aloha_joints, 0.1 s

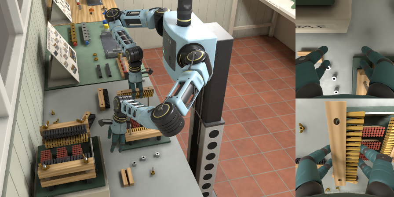R joints 83 41 -107 141 -111 80 -167, 256 -98 170, 0 0 -100, 1 100 0, 51, tips 19 -32 131, 19 35 131, -19 35 131, -19 -33 131. L joints 70 51 -103 119 -129 69 -13, 413 165 99, 24 0 -97, -2 -100 0, 72, tips 19 44 132, 19 -44 131, -19 -44 131, -19 44 131. Torso joints 859. Base. Camera 513 1227 1115, -19 -78 -59, -97 24 -1
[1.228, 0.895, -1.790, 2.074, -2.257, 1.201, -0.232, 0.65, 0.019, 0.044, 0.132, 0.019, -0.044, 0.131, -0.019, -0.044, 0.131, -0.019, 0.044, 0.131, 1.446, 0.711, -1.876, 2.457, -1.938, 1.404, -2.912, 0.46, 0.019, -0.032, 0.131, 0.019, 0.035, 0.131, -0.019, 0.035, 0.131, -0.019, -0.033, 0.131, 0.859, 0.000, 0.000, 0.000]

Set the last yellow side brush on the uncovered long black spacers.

[1.228, 0.894, -1.790, 2.074, -2.257, 1.202, -0.232, 0.65, 0.019, 0.044, 0.132, 0.019, -0.044, 0.131, -0.019, -0.044, 0.131, -0.019, 0.045, 0.131, 1.429, 0.705, -1.895, 2.441, -1.970, 1.393, -2.913, 0.33, 0.019, -0.009, 0.124, 0.019, -0.003, 0.119, -0.019, -0.003, 0.118, -0.019, 0.002, 0.119, 0.859, 0.000, 0.000, 0.000]
